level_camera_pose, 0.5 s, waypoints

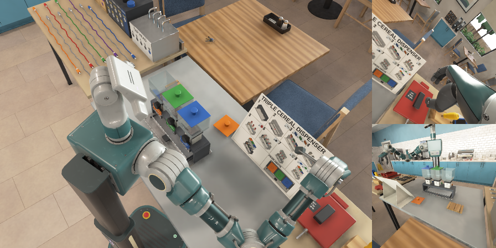R 493 956 452, 9 100 -2, 77 -6 63, 45, tips 15 17 124, 24 77 125, 6 77 125, -10 41 66, -21 39 60. Base. Camera 1320, 0 82 58, 100 0 0
R623739363509600498577494563045t500500500i500500500m500500500r500500500l500500500 B500500500

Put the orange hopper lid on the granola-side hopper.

R601756401506600501550496587046i500501500
